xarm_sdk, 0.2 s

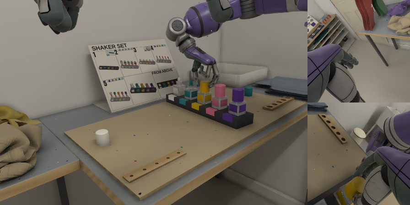R 381 -360 116, 0 0 -100, -96 29 0, 27, tips 9 26 123, 25 67 125, 6 69 125, -10 43 56. L 431 329 332, 0 1 -100, -94 -34 0, 96, tips 15 12 123, 21 -106 124, 4 -106 125, -13 -107 122. Base. Camera 388 512 318, 20 -93 -30, -98 -20 -5
right.set_servo_cartesian([380.8, -360.1, 115.9, 180.0, -0.1, -107.1])
right.set_gripper_position(241)
right.move_thumb(9.1, 25.8, 123.3)
right.move_index(24.5, 67.3, 124.6)
right.move_middle(5.8, 68.8, 125.0)
right.move_ring(-9.9, 43.3, 55.6)
left.set_servo_cartesian([430.9, 329.4, 331.9, -179.8, 0.2, -70.4])
left.set_gripper_position(850)
left.move_thumb(15.0, 12.0, 123.1)
left.move_index(21.1, -105.7, 124.2)
left.move_middle(4.0, -106.2, 125.3)
left.move_ring(-12.5, -106.9, 121.5)
base.move(0.0, 0.0, 0.0)

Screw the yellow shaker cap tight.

right.set_servo_cartesian([380.9, -359.5, 115.7, 179.9, -0.1, -95.3])
right.set_gripper_position(111)
right.move_thumb(22.1, 41.8, 119.3)
right.move_index(22.7, 61.3, 123.0)
right.move_middle(6.3, 60.0, 121.6)
right.move_ring(-9.9, 43.4, 55.6)
left.set_servo_cartesian([430.5, 329.5, 331.3, -179.8, 0.3, -70.4])
base.move(-0.1, 0.0, 0.0)
